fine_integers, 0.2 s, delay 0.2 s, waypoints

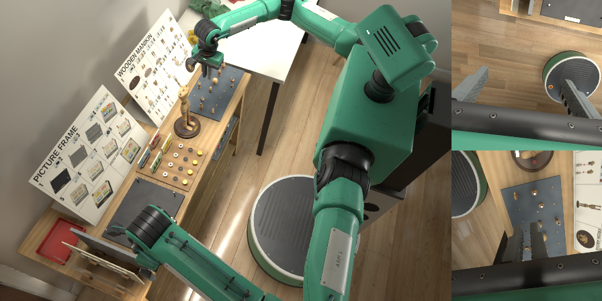R 609 -140 229, 1 0 -100, 100 -6 1, 12. L 436 564 366, 0 0 -100, 0 -100 0, 110. Base. Camera 245 717 1252, 15 -48 -86, -93 -36 4
60928,-14042,22935,22798,21565,78,1155,43631,56389,36566,31389,4,-35,11000,0,0,0

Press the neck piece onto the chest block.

58359,-21306,16407,22829,21568,18,1155,43613,56378,36564,31403,11,-21,11000,18,3,-4
